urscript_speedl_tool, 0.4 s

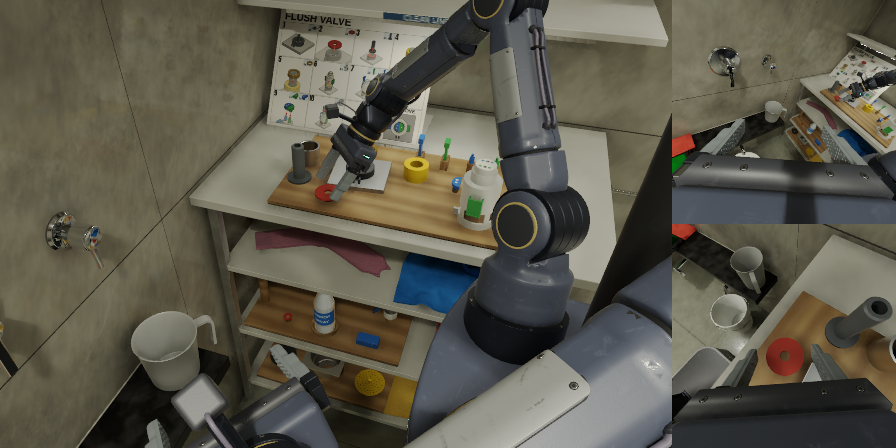R -22 656 947, -54 82 -20, -35 0 94, 76. L -104 412 269, -42 44 80, 83 -17 53, 110. Base. Camera 707, -1 63 78, 100 1 0

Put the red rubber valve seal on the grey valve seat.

speedl(in_tool([-0.012, 0.002, 0.023, 0.00, 0.00, 0.00]), a=5) # right
rq_move(79) # right
speedl(in_tool([0.000, 0.000, 0.000, 0.00, 0.00, 0.00]), a=5) # left
rq_move(0) # left
set_base([0.000, 0.000, 0.000])
